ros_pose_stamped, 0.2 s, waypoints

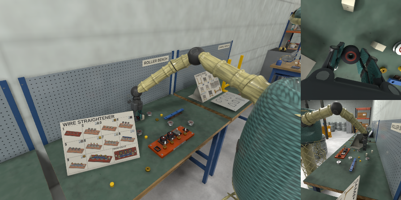R 883 -316 74, 1 0 -100, -35 -94 0, 47. Base. Camera 290 603 808, 41 -79 -46, -88 -47 2
pose: {position: {x: 0.8828, y: -0.3164, z: 0.0743}, orientation: {x: 0.984, y: -0.178, z: 0.004, w: 0.001}}
gripper: {position: 0.0468}
base: {forward: 0.0000, left: 0.0000, turn_left: 0.000}

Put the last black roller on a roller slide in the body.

pose: {position: {x: 0.8352, y: -0.3216, z: 0.0979}, orientation: {x: 0.984, y: -0.177, z: 0.000, w: 0.001}}
gripper: {position: 0.0371}
base: {forward: 0.0001, left: 0.0000, turn_left: 0.000}
